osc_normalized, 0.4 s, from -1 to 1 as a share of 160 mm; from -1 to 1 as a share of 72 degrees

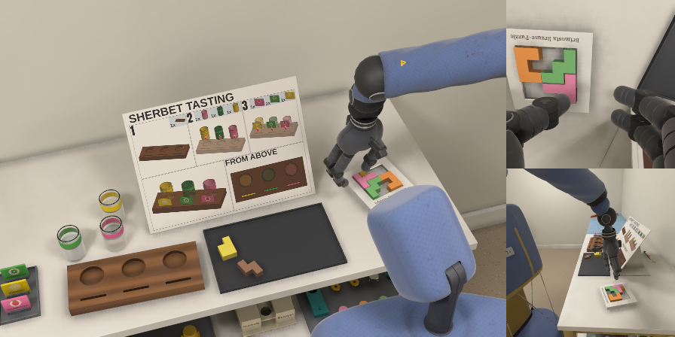R 686 52 91, 13 5 -99, -47 88 -1, 49, tips 0 -35 177, 15 36 178, -15 36 178. Base. Camera -583 230 1389, 70 4 -71, 0 -100 -5

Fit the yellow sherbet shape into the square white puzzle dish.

[-0.351, 0.551, 0.068, 0.099, -0.100, -0.018, 0.50, 0.000, 0.039, -0.009, 0.000, -0.025, 0.000, 0.000, -0.025, 0.000, 0.000, 0.000, 0.000]
